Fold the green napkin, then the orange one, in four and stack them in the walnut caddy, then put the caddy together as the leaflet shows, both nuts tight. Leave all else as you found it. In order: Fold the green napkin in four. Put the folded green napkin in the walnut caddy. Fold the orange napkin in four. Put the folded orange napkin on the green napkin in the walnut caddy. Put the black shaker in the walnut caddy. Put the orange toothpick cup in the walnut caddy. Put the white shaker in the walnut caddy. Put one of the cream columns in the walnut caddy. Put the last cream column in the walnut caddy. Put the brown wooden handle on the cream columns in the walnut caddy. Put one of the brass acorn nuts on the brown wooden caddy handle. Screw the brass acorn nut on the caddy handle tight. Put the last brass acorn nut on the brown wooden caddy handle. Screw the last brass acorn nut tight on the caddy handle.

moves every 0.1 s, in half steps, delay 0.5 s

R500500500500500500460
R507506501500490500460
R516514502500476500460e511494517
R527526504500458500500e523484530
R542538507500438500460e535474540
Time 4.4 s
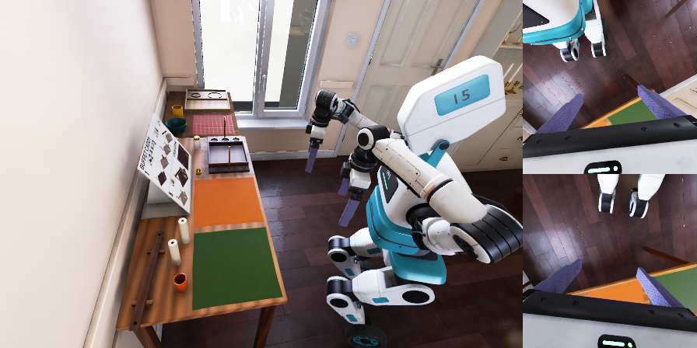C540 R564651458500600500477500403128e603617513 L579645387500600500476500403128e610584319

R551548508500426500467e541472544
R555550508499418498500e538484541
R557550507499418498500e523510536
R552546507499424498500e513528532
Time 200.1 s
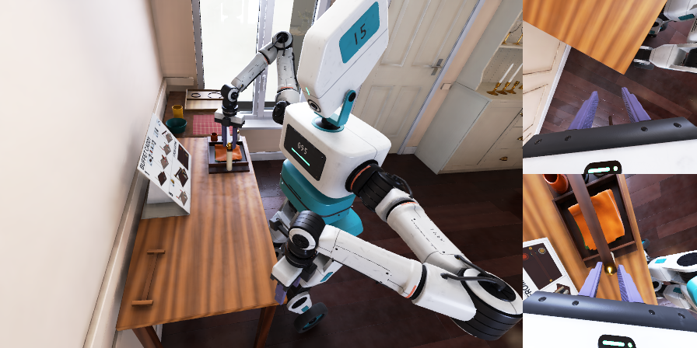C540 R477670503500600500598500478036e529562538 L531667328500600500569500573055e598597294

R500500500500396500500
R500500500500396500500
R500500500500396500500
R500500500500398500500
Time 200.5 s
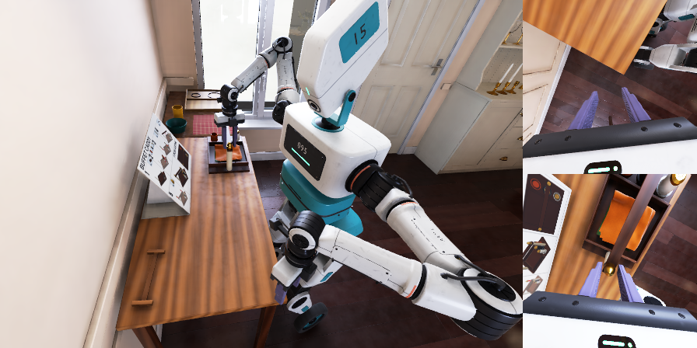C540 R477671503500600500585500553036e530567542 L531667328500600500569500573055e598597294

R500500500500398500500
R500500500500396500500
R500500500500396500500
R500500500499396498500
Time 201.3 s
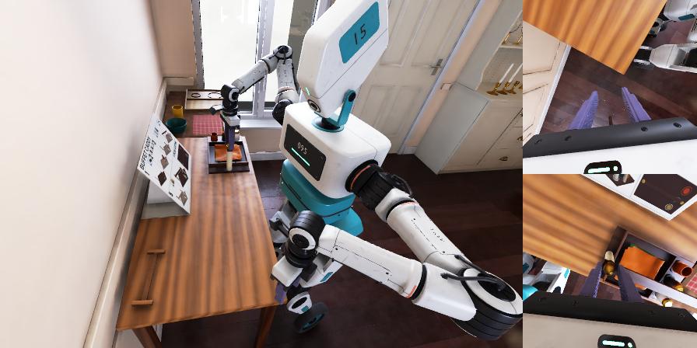C540 R477671503500600500447500585036e532576547 L531667328500600500569500573055e598597294

R500500500500396500500
R500500500500396500500
R500500500500398500500
R500500500502398499500
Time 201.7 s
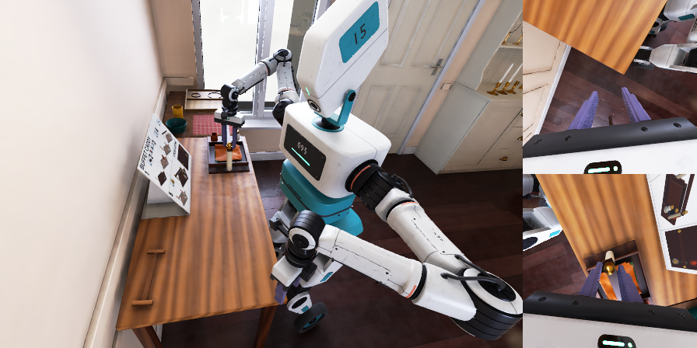C540 R477670503500600500405500531036e532580549 L531667328500600500569500573055e598597294

R500500500502396499500e496518506
R500500500500396500500
R501500502499396498500
R500500500500404500500
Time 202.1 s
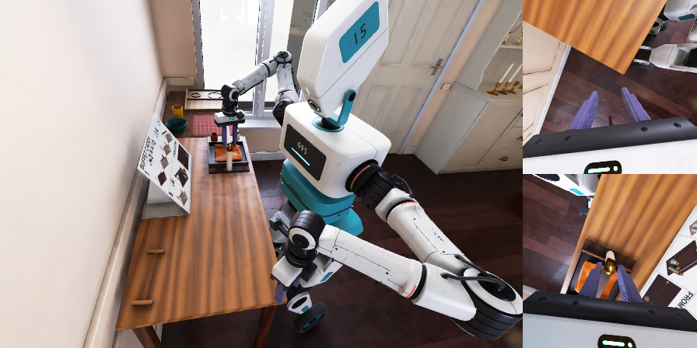C540 R477671502500600500416499446036e532583550 L531667328500600500569500573055e598597294

R499500498500440500500
R500500500
hold
R500500500500500500464
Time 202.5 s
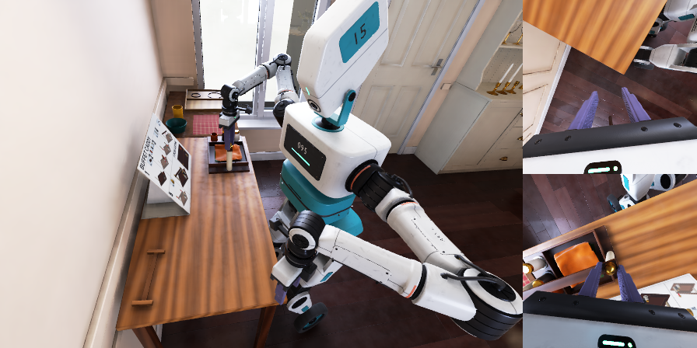C540 R477671502500600500478500402036e532586551 L531667328500600500569500573055e598597294

hold
hold
hold
hold
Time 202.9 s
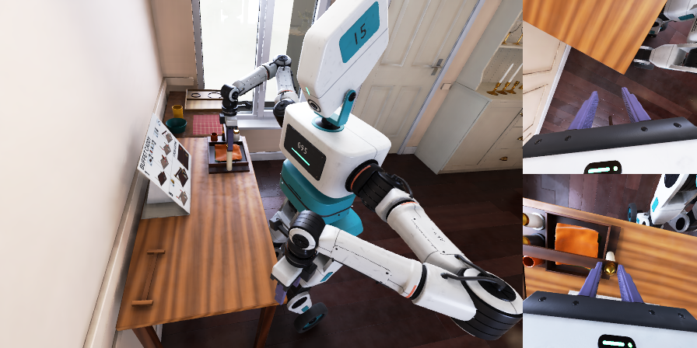C540 R477671502500600500524500403036e532587551 L531667328500600500569500573055e598597294

hold
hold
hold
R499500503502544499500
R499500503502588499500
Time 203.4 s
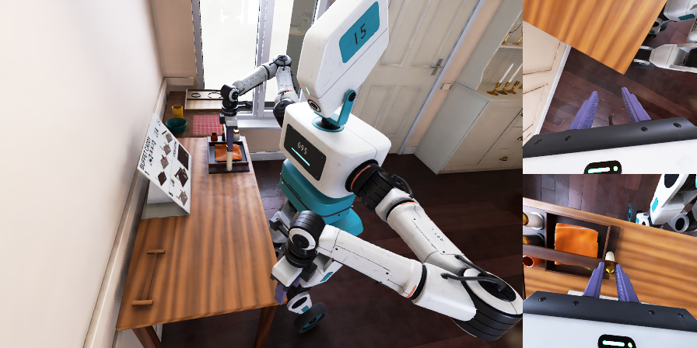C540 R477671502500600500524500403026e532587551 L531667328500600500569500573055e598597294

R499500503501604502500e501494497
R499500503501604502500
R499500503502604499500
R499500503502606499500
R499500503500606500500
R499500503502604499500
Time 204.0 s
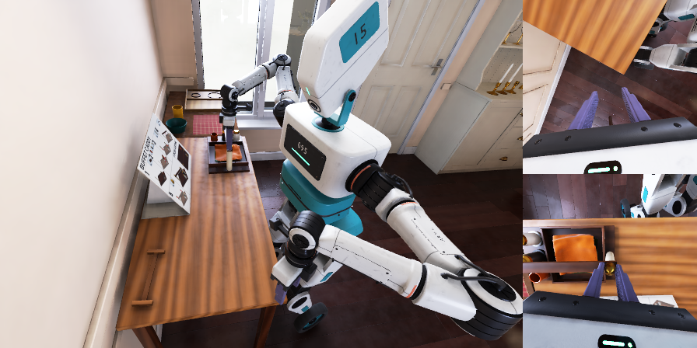C540 R477671502500600500493500400026e532585551 L531667328500600500569500573055e598597294

R499500503502604499500e499490496
R499500503500606500500
R499500503502606499500
R499500503502604499500
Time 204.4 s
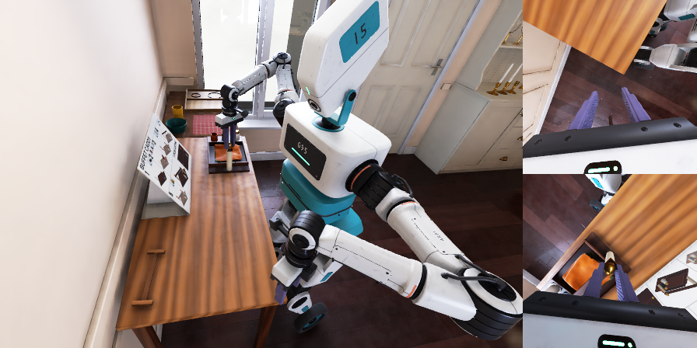C540 R477671502500600500431500427026e532583550 L531667328500600500569500573055e598597294

R499500503501604502500e502488495
R499500503501606502500
R499500503502606499500
R499500503502604499500
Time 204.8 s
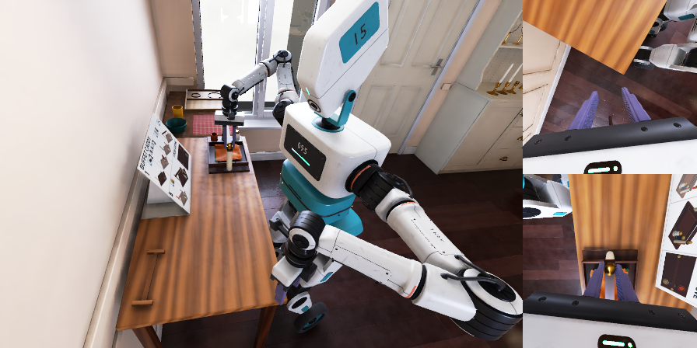C540 R477671502500600499400500507026e532581549 L531667328500600500569500573055e598597294

R501500502503604501500
R501500502501604502500
R501500502501604502500
R501500502502604499500e496484491
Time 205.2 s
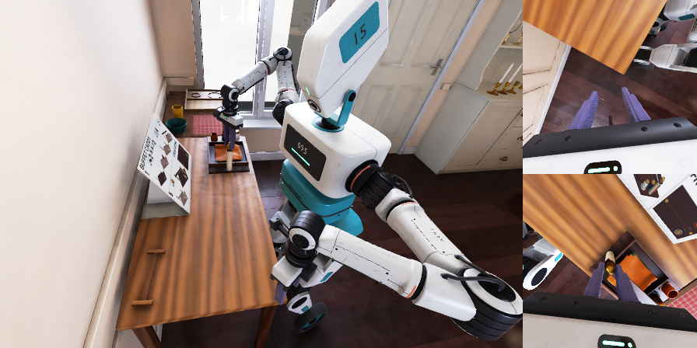C540 R477671502500600499435500576026e532578548 L531667328500600500569500573055e598597294

R501500502502604499500
R501500502502604499500
R501500502502604499500
R501500502502604499500
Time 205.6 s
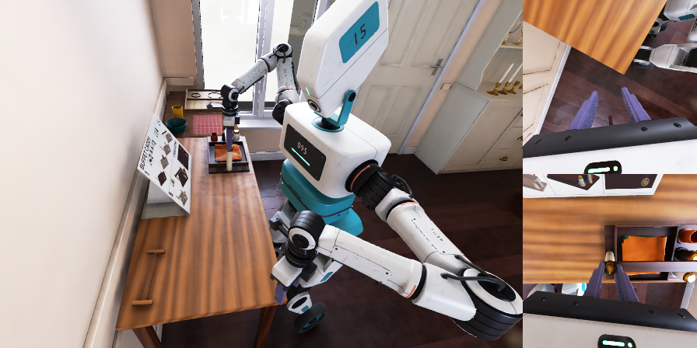C540 R477671502500600499507501600026e531573546 L531667328500600500569500573055e598597294

R501500502500604500500e494478485
R501500502500604500500
R501500502500604500500
R501500502502596499515
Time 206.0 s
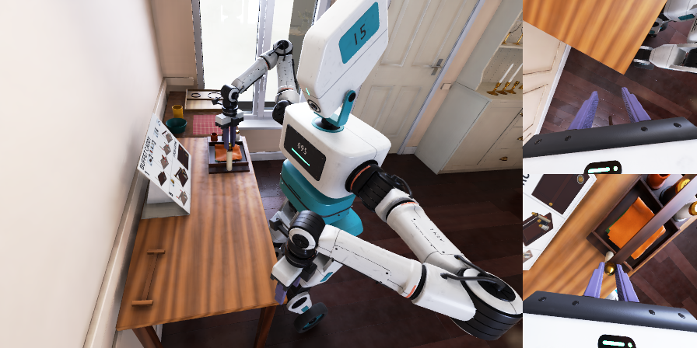C540 R477671502500600500569500573026e531569543 L531667328500600500569500573055e598597294

R501500502502560499510
hold
hold
R500500500500492500500
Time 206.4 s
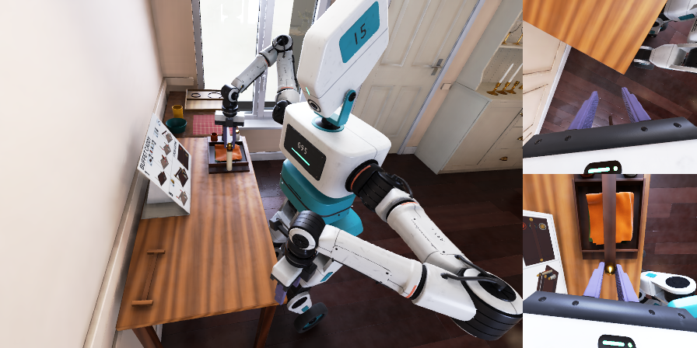C540 R477671502500600500600500493026e530564540 L531667328500600500569500573055e598597294

R500500500500456500500
R500500500499418498500
R500502500499400498500e506534526
R498502501500396500500
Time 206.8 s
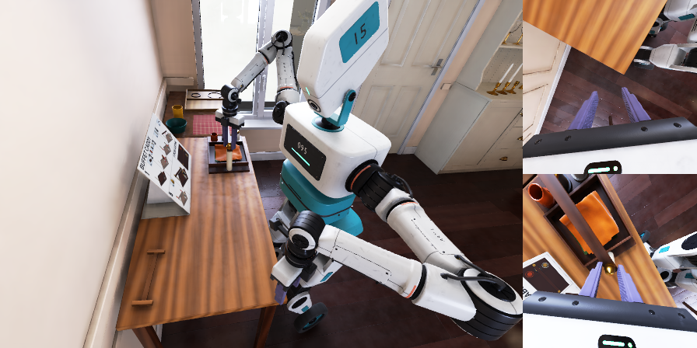C540 R477671503500600500586500449036e528560536 L531667328500600500569500573055e598597294

R500500500500396500500
R502500499500396500500
R500500500500396500500
R500500500500396500500
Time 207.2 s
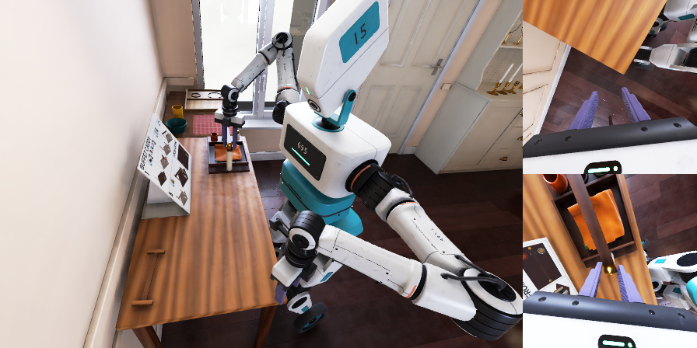C540 R477671503500600500598500478036e529562539 L531667328500600500569500573055e598597294

R500500500500396500500
R500500500500396500500
R500500500500398500500
R500500500500398500500e500524511
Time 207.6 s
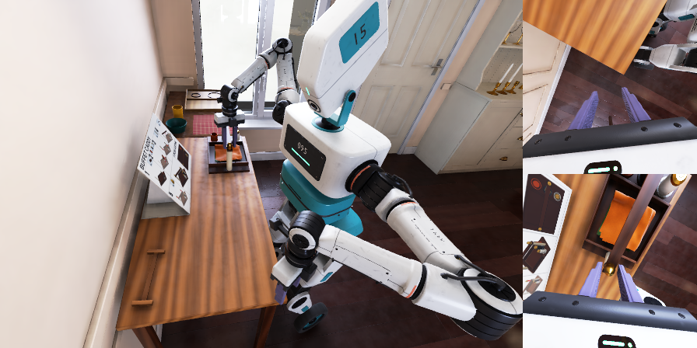C540 R477671503500600500584500554036e530569543 L531667328500600500569500573055e598597294

R500500500500396500500
R500500500499396498500
R500500500499396498500
R500500500500396500500
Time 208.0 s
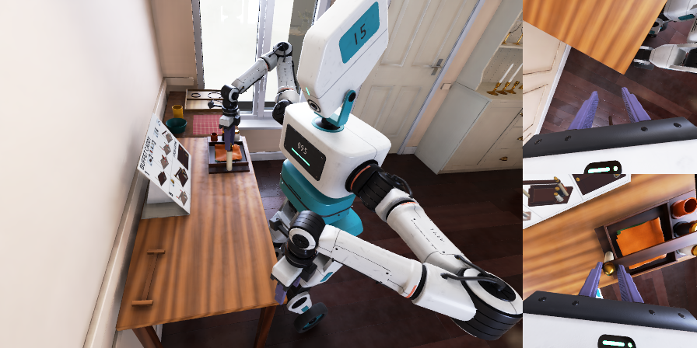C540 R477671503500600500521500598036e531573545 L531667328500600500569500573055e598597294

R500500500500396500500
R500500500500396500500
R498500501500396500500e501520508
R500500500500396500500
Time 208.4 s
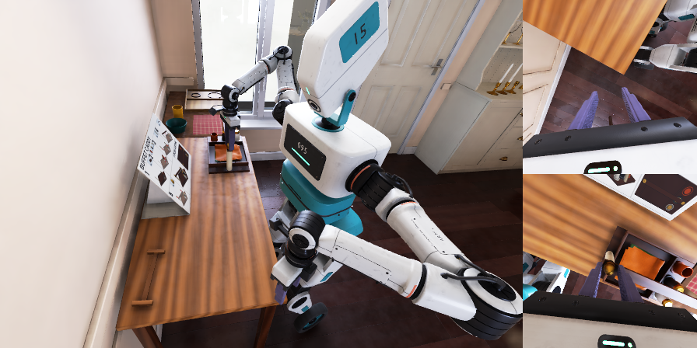C540 R477671503500600500446500584036e531577548 L531667328500600500569500573055e598597294

R500500500500398500500
R500500500500398500500
R500500500500396500500
R500500500502396499500
